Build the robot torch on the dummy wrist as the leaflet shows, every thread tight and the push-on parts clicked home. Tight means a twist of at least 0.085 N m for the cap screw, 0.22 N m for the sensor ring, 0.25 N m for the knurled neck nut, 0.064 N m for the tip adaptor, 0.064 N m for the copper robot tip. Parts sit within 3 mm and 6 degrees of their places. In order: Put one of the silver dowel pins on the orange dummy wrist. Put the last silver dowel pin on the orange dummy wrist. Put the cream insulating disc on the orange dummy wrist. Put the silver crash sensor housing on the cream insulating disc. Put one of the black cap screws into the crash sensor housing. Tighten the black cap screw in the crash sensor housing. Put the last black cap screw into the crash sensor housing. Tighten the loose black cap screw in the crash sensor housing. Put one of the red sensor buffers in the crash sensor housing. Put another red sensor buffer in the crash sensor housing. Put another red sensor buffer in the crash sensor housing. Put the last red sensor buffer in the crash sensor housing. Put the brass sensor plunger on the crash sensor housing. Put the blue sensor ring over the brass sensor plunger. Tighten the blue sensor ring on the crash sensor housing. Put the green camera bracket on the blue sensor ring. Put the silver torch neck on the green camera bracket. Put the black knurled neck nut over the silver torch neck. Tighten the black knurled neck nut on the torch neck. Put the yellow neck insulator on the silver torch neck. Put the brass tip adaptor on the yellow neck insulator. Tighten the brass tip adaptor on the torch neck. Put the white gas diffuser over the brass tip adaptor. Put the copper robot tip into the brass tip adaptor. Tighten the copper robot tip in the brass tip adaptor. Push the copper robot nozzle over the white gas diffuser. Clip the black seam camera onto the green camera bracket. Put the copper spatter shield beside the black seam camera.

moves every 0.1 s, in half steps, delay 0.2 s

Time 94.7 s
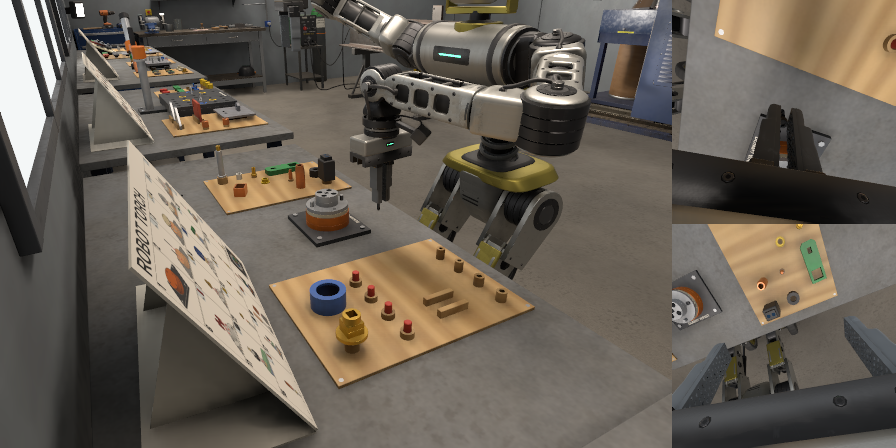C527 R473530550500600500471500596110e497504611 L515592456501600500421500439008e562543407

L437508552501472503500
L462520532501484503500
L484528512
L497520501
L500508500
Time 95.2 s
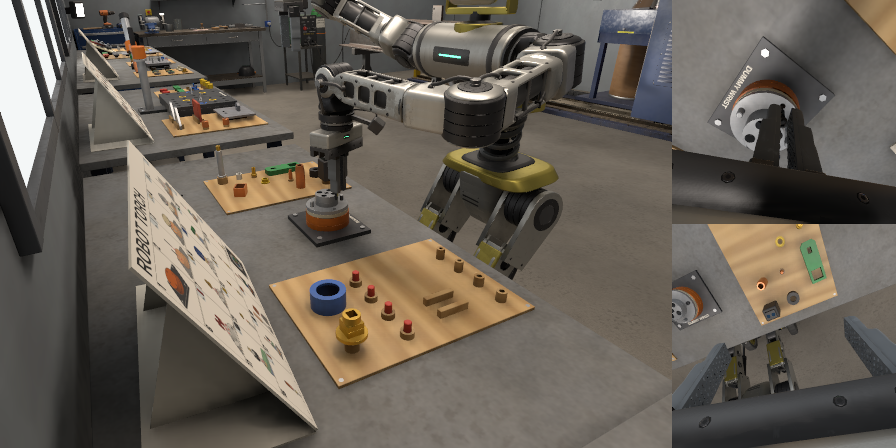C527 R473531550500600500471500596110e497504611 L499595470500600500438500422008e549544418

L500502500
hold
hold
L501502498497500501500
L501506498495500502500
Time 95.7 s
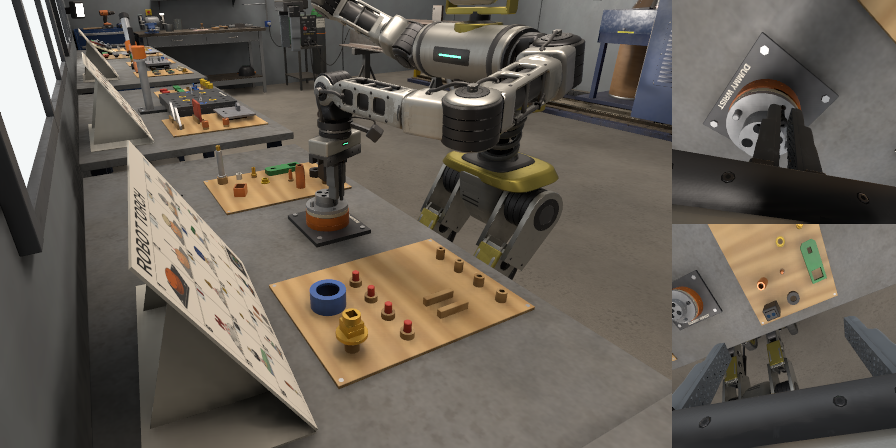C527 R473530550500600500471500596110e497504611 L499596470500600500438500422008e549545418

L500510500495500502500
L500512500
L500512500
L500510500
L500510500
